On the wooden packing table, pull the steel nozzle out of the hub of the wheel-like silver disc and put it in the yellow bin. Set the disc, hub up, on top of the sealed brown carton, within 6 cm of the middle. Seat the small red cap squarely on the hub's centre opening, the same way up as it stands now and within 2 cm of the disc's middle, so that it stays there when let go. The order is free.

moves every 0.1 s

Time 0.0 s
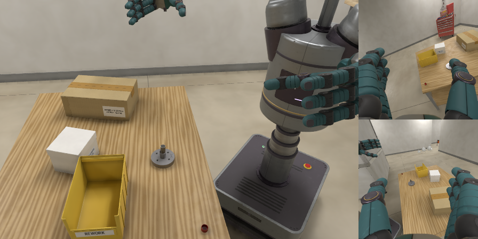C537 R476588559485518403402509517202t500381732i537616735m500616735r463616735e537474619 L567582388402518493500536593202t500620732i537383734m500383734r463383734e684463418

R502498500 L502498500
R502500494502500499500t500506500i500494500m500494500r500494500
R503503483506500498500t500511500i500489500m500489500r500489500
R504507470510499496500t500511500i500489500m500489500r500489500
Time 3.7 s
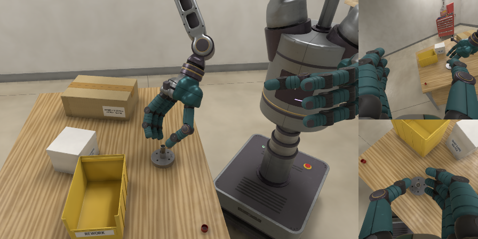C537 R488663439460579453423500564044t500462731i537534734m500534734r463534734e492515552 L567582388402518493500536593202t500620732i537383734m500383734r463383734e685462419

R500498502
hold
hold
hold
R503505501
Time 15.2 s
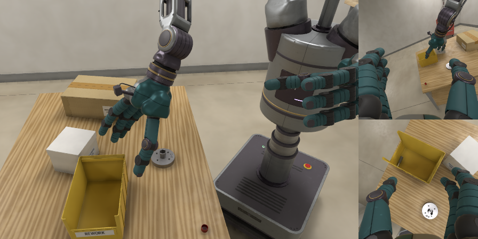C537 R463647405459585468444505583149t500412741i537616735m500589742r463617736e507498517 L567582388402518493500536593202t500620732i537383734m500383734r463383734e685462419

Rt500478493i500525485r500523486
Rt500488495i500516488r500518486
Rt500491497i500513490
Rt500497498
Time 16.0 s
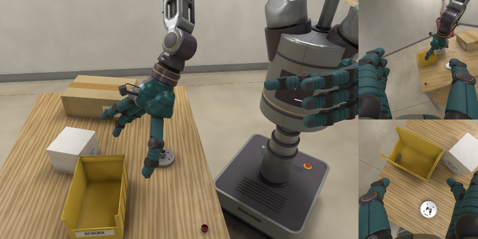C537 R466649409458585468444503583187t500391732i537664707m500606735r463660711e508497517 L567582388402518493500536593202t500620732i537383734m500383734r463383734e685462419

R525521537502499505500t500507499m500490499e493508505
R528525540503499505500t500506500m500490500e492513503
R528528541503500505500t500506500m500489500
R527530540503500505500t500507500m500488500
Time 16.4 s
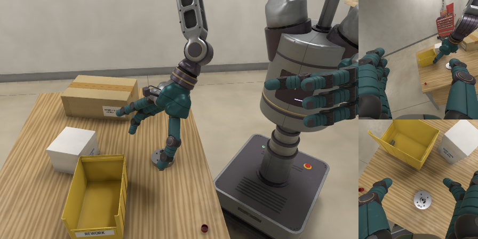C537 R475658422453583470442497582170t500398732i537664707m500596735r463660711e505500520 L567582388402518493500536593202t500620732i537383734m500383734r463383734e685462419

R523530535503500505500t500508500m500489500
R519529528503500505500t500508500m500488500
R514526520502500504500t500508500m500488500
R509522513502500502500t500508500m500488500e493525493
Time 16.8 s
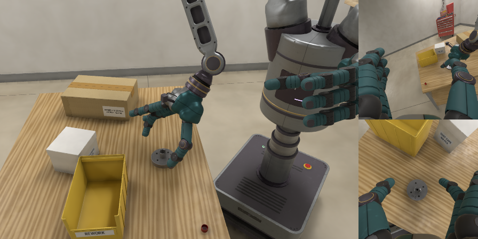C537 R485671436446580472442490581144t500407732i537664707m500580735r463660711e501510518 L567582388402518493500536593202t500620732i537383734m500383734r463383734e685462419

R505515507502500501500t500509500m500488500e496519493
R502506503t500509500m500488500
Rt500510500m500488500
Rt500510500m500488500
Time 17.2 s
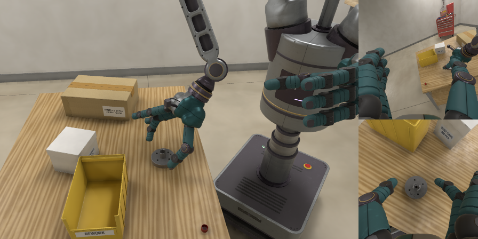C537 R486675438445579473442488581123t500416732i537664707m500567735r463660711e500514516 L567582388402518493500536593202t500620732i537383734m500383734r463383734e685462419

Rt500510500m500488500
Rt500510500m500488500
Rt500510500m500488495
Rt500510500m500488488
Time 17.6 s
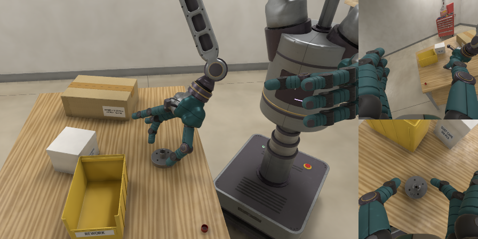C537 R486675438446580473442488581094t500428732i537664707m500551734r463660711e500514516 L567582388402518493500536593202t500620732i537383734m500383734r463383734e685462419

Rt500511500m500489483
Rt500512500m500489481
R500501501t500512500m500496490
R500510501t500512498m500497493
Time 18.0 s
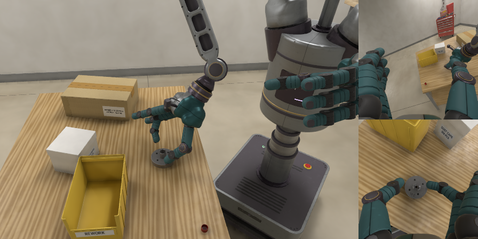C537 R486676438446580473442488581067t500441732i537664707m500536713r463660711e500514516 L567582388402518493500536593202t500620732i537383734m500383734r463383734e685462419

R500518502499500500500t500512491m500498498
R500520502t500512485
R500517501t500506493m500496499
R501513501t500505490m500494499
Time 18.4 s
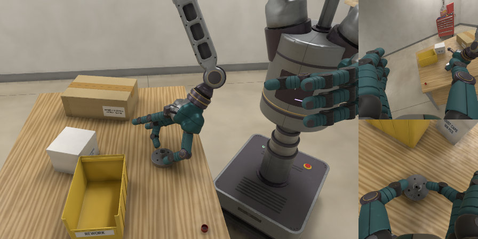C537 R485683438446579473443489581052t500454722i537664707m500535711r463660711e499522515 L567582388402518493500536593202t500620732i537383734m500383734r463383734e685462419

R501509502t500501499
R500508504t500498503m500495500
Rt500498503m500499500
Rt500504499i500497502m500495497r500502498
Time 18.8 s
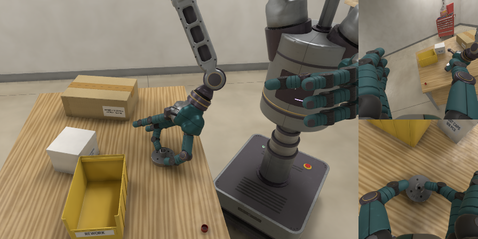C537 R486685437446579471442491581046t500456719i537664707m500530711r463660711e498523515 L567582388402518493500536593202t500620732i537383734m500383734r463383734e684462418

Rt500508496i500492507m500490495r500497503
Rt500511496i500489509m500488494r500492507
Ri500490508m500489496r500489508
Rt500512494i500490508m500487496r500489508
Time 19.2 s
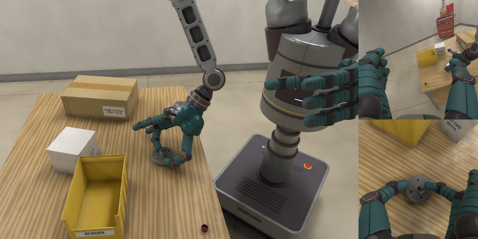C537 R486685437447579471442491581046t500455717i537654715m500529709r463651718e498524516 L567582388402518493500536593202t500620732i537383734m500383734r463383734e684462418

Ri500490507r500493505
R500501503t500505499i500495504m500492498r500501499
R501494500t500497502i500503498m500504501r500507496
R502488499t500499501i500507495m500502502r500508495
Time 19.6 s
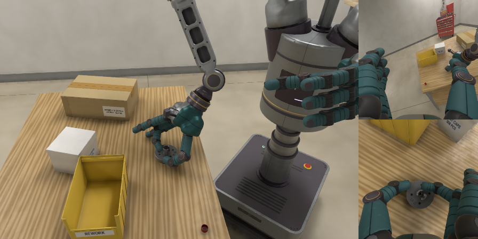C537 R486686438446580472442490581030t500463714i537646721m500521707r463640725e498524515 L567582388402518493500536593202t500620732i537383734m500383734r463383734e685462419

R502488502t500500499m500502502
R501491505t500498498i500506495m500509502r500511491
R500495508t500499496i500511490m500510502r500509493
R500498507t500500495i500512490m500510501r500507494
